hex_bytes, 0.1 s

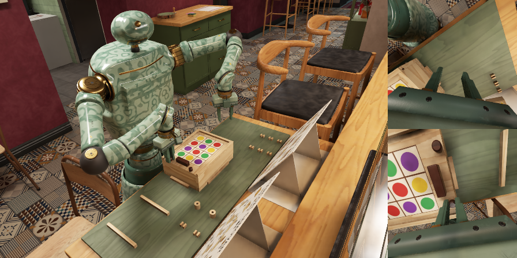R -147 702 863, 1 100 0, -62 0 -78, 15. L 106 680 1126, 0 100 0, 99 0 12, 46. Base. Camera 813, -4 55 84, 100 7 0

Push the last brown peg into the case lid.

8078037FD800800800BB4800800800800800800955800800800
